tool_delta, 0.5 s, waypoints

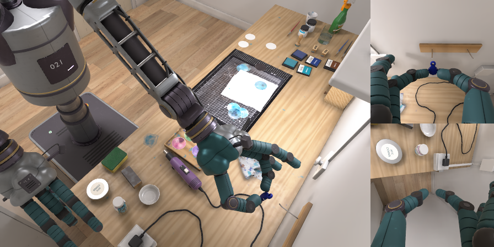R -349 772 219, 38 87 -32, 67 -50 -54, 21, tips 0 -26 232, 37 164 206, 0 23 234, -37 161 209. L 215 676 246, 68 50 -54, -62 0 -78, 21, tips 0 28 208, 37 -125 232, 0 -21 211, -37 -125 232. Camera 976, 0 81 58, 100 0 0

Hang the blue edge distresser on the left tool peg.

R500500500500500500501t500501500i500500500m500500500r500505495 L505497522500500500485t500496498i500499500m500507496
